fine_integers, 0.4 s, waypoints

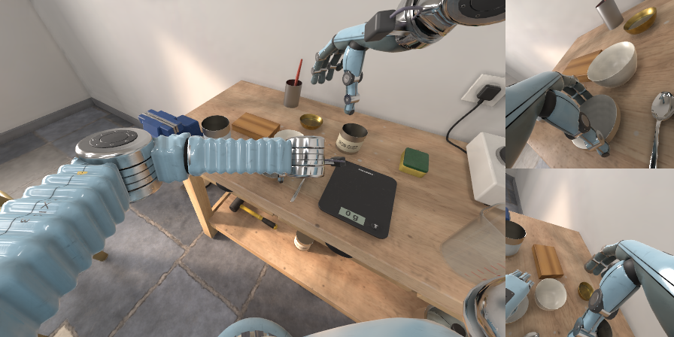R 474 -262 274, 0 0 -100, 100 0 0, 108, tips 16 23 126, 25 155 127, 7 155 127, -11 156 122, -28 156 103. L 501 -167 34, -3 0 -100, -100 -5 4, 91, tips 20 -49 131, 25 -156 126, 6 -156 126, -11 -153 122, -28 -155 104. Camera 127 -18 458, 67 -14 -73, -21 -98 0
47383,-26152,27445,-22223,-22202,6,10800,1608,2282,12634,2492,15525,12730,655,15509,12731,-1141,15581,12247,-2804,15588,10298,50115,-16690,3414,22555,-21478,-351,9095,1975,-4875,13078,2520,-15597,12560,626,-15643,12643,-1134,-15341,12244,-2796,-15468,10404

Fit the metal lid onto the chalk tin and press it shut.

47367,-26126,27461,-22233,-22206,10,10800,1608,2282,12634,2493,15526,12730,655,15507,12731,-1141,15580,12247,-2805,15589,10297,57077,-8006,13552,22664,-22049,276,7599,2029,-6540,12992,2430,-14380,12945,663,-14307,12913,-1136,-15285,12245,-2796,-15471,10412
